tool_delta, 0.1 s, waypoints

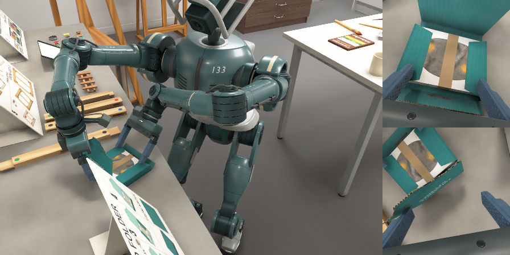R -283 640 701, 10 99 12, 37 7 -93, 110. L -192 719 826, -47 73 -51, -74 0 68, 104. Base. Camera 761, 0 60 80, 100 0 0

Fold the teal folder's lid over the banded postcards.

R477520537499501573500 L497499507500498500499 B501500500
